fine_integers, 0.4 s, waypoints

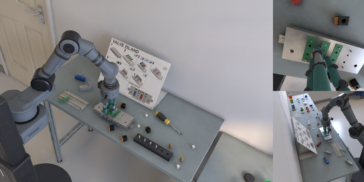R 407 -279 909, 0 1 -100, 86 -50 0, 30. Base. Camera -436 -911 2087, 63 35 -69, 55 -83 7
40661,-27942,90915,-27194,-15612,-51,3031,0,0,0

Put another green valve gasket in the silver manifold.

40661,-27942,90615,-27202,-15621,-54,2466,0,2,1
